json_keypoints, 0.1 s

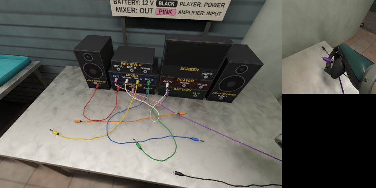R 210 -648 99, 22 -48 -85, -91 -40 -1, 2, tips 18 34 106, 18 58 108, 7 45 63, -10 43 56, -22 41 51. Base. Camera 121 -8 653, 67 -3 -74, -5 -100 0
{"arm": {"points": [183.7, -590.4, 200.6, 220.3, -643.6, 98.8, 200.0, -652.6, 98.6], "thumb": [18.2, 34.1, 105.6], "index": [18.4, 57.6, 107.8], "middle": [6.6, 45.0, 62.7], "ring": [-10.0, 43.3, 55.6], "little": [-21.6, 41.4, 50.6]}, "base": [0.0, 0.0, 0.000]}

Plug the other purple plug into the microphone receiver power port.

{"arm": {"points": [189.0, -592.3, 198.8, 224.0, -645.8, 96.7, 205.3, -654.1, 96.7], "thumb": [17.2, 42.1, 101.6], "index": [20.4, 48.6, 102.8], "middle": [6.6, 44.7, 62.8], "ring": [-10.2, 43.6, 55.3], "little": [-20.9, 40.6, 51.3]}, "base": [1.4, 0.3, 0.002]}
